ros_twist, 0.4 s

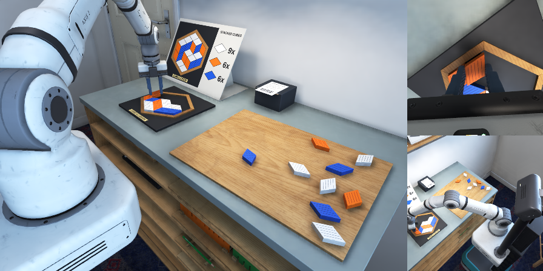R 554 456 39, 0 0 -100, 86 -50 1, 33. Base. Camera 36 -431 466, 55 63 -54, 74 -67 -2

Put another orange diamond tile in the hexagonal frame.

twist: {linear: {x: -0.003, y: -0.002, z: -0.005}, angular: {x: 0.00, y: 0.00, z: 0.00}}
gripper: {position: 0.048}
cmd_vel: {linear: {x: 0.000, y: 0.000}, angular: {z: 0.000}}
